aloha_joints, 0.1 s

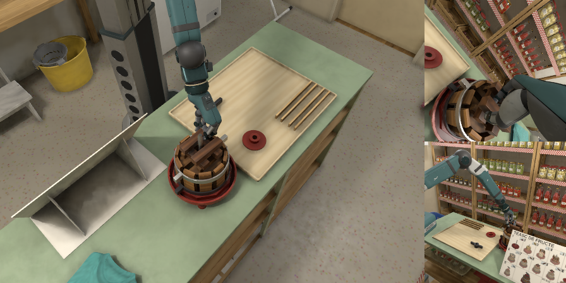R joints 50 53 90 4 -30, 470 -487 208, -23 -20 -95, 90 -43 -12, 10, tips 15 30 124, 15 64 125, 7 45 63. Torso joints 802. Base. Camera 720 -993 992, -22 52 -83, 92 39 0
[0.865, 0.916, 1.567, 0.076, -0.531, 0.10, 0.015, 0.030, 0.124, 0.015, 0.064, 0.125, 0.007, 0.045, 0.063, 0.802, 0.000, 0.000, 0.000]

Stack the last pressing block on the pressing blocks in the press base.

[0.865, 0.926, 1.564, 0.068, -0.531, 0.00, 0.016, 0.040, 0.121, 0.017, 0.052, 0.122, 0.007, 0.045, 0.063, 0.802, 0.000, 0.000, 0.000]
